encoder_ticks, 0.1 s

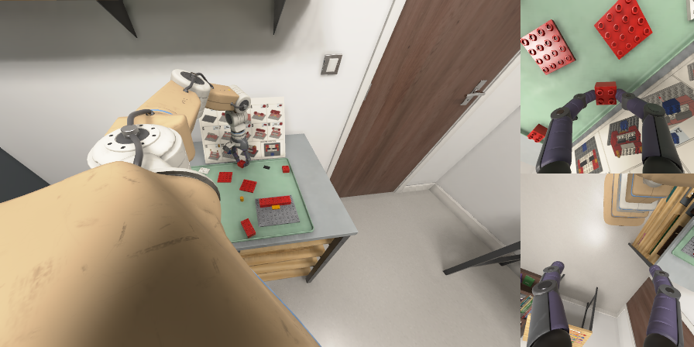R joints 150 27 -104 114 -83 54 84, 282 -200 420, 0 0 -100, 0 100 0, 126, tips 0 -74 146, 0 74 147. L joints 87 70 -116 58 -64 14 12, 313 640 55, 0 0 -100, -35 94 0, 24, tips 0 19 147, 0 -22 148. Torso joints 562. Base. Head 58 46. Camera 60 70 613, 37 59 -72, 84 -54 0
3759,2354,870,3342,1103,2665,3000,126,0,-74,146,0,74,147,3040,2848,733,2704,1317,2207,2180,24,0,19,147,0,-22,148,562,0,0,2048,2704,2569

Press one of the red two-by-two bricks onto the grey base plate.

3759,2354,870,3342,1103,2665,3000,126,0,-74,146,0,74,147,3038,2845,732,2701,1317,2210,2179,10,0,7,143,0,-6,142,562,0,0,2048,2704,2569
